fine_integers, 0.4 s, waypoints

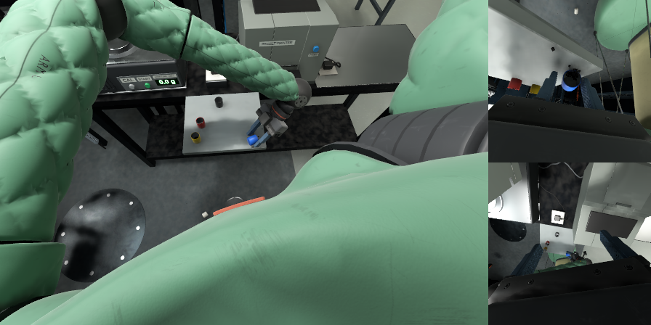R 792 -333 1243, 0 0 -100, 0 -100 0, 110. L 410 -232 770, 1 67 -74, -100 1 0, 46. Base. Head -28 66. Camera 109 -32 1370, 36 -19 -92, -47 -88 0
79179,-33292,124347,-31408,0,35,11000,41015,-23241,77046,-17830,18013,6884,4617,0,0,0,-4888,11514

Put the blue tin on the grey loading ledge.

79161,-33313,124351,-31417,0,19,11000,41025,-23186,76987,-17824,18016,6898,3616,-3,1,-2,-4884,11509
